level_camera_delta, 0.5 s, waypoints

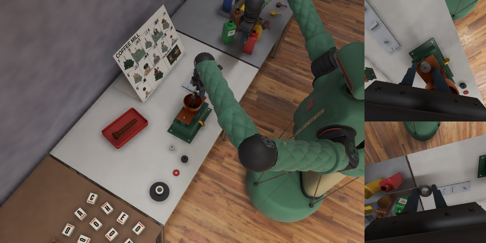R 358 1143 1160, 0 100 0, -51 0 -86, 33. L 137 1228 886, 0 100 0, 25 0 -97, 41. Camera 1384, 4 86 51, 100 -4 0

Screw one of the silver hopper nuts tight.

R500499500500500500467 L500484500500501500500
